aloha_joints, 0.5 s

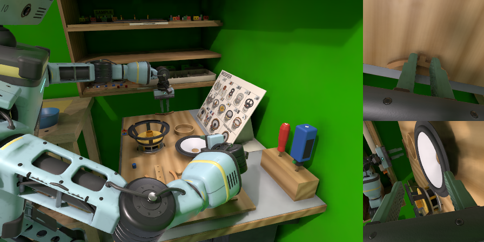R joints 77 36 -63 67 -46 55 6, 608 -129 86, 15 93 -34, -6 -34 -94, 60. L joints 102 29 -88 37 -93 81 -96, 657 376 52, 1 0 -100, -97 24 -1, 20. Torso joints 454. Base. Camera 237 -705 505, 40 82 -42, 89 -45 -3
[1.774, 0.506, -1.544, 0.640, -1.617, 1.419, -1.674, 0.18, 1.340, 0.635, -1.108, 1.162, -0.810, 0.966, 0.112, 0.55, 0.454, 0.000, 0.000, 0.000]

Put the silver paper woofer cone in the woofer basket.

[1.774, 0.506, -1.544, 0.642, -1.617, 1.419, -1.673, 0.18, 1.656, 0.595, -1.378, 1.280, -1.159, 0.985, 0.497, 0.88, 0.454, 0.000, 0.000, 0.000]
